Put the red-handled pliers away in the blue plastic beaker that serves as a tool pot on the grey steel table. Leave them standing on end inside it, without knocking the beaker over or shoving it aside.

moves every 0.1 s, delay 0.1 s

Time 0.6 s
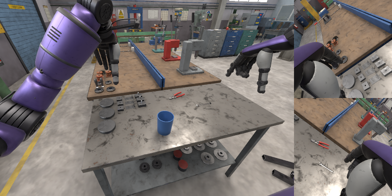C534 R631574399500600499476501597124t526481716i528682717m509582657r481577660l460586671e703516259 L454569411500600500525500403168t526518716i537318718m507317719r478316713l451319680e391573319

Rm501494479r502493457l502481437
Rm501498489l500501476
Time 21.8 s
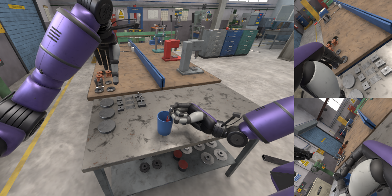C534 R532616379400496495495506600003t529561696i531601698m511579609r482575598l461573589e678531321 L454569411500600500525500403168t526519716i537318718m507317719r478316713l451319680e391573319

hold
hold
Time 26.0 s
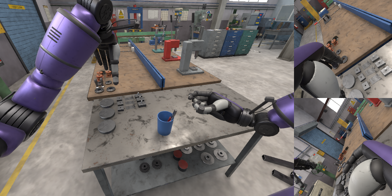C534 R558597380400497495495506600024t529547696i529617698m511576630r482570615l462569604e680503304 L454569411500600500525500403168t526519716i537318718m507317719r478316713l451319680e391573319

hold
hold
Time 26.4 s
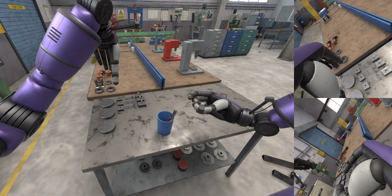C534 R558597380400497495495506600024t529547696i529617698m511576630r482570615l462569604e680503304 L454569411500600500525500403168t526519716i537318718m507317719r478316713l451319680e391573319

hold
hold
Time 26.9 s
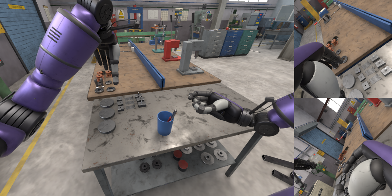C534 R558597380400497495495506600024t529547696i529617698m511576630r482570615l462569604e680503304 L454569411500600500525500403168t526519716i537318718m507317719r478316713l451319680e391573319

done
